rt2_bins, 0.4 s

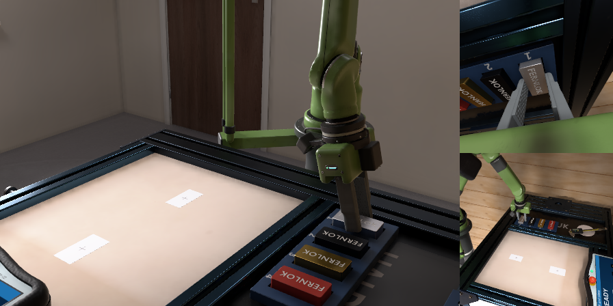R 373 -81 17, 17 19 -97, -73 68 0, 33. Camera 1041 -376 431, -91 13 -39, 14 99 0

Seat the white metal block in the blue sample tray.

0 128 128 131 128 128 128 137
